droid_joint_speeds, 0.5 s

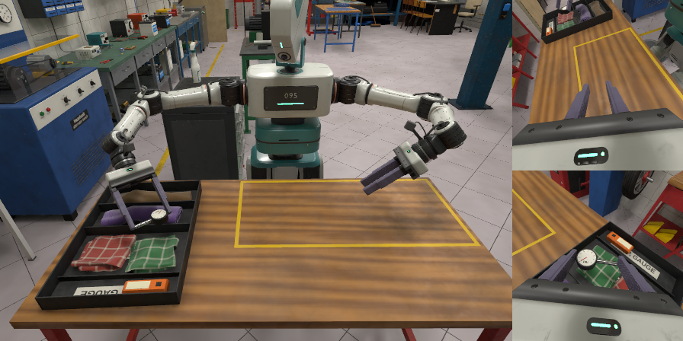R joints 88 76 -92 75 -51 51 -55, 599 -437 938, 60 48 -64, 63 -78 1, 99. L joints 86 57 -80 79 -48 81 -80, 510 208 979, -4 -75 -67, -99 13 -9, 40. Torso joints 303. Base. Camera 1299 -106 1535, -85 -2 -53, -1 100 -2

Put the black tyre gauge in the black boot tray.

[0.11, -0.32, -0.22, -0.42, -0.18, -0.31, 0.34, 0.26, 0.03, 0.00, -0.03, 0.00, 0.02, 0.00, 0.00, 0.69, -0.004, 0.000, 0.000, 0.000]
